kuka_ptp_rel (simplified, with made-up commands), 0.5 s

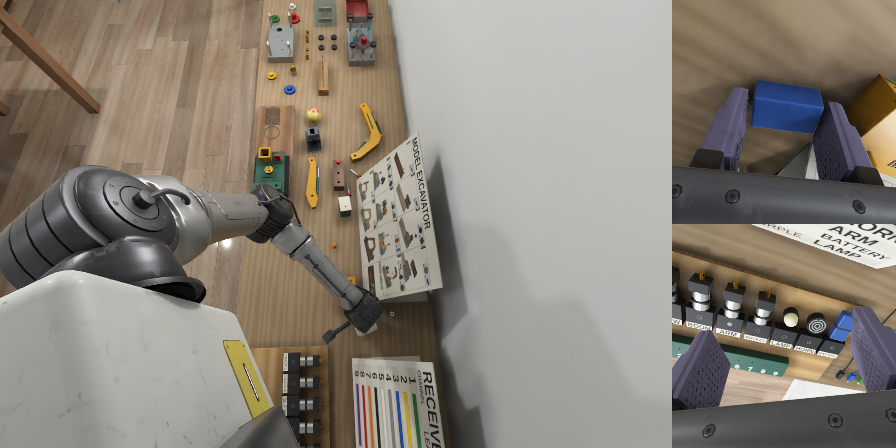R joints -57 2 0 142 0 -86 1, 60 -240 210, -2 -1 -100, 2 -100 1, 94. L joints 22 22 -83 86 26 -69 66, 275 71 24, 0 0 -100, 13 99 0, 52. Torso joints 614. Base. Head 61 69. Camera 187 49 937, 18 31 -93, 87 -49 0

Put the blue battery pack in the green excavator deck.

L: PTP_REL {A1 -0.19, A2 -0.37, A3 0.01, A4 -0.99, A5 -0.11, A6 0.62, A7 -0.23}
L: GRIP(32.9)
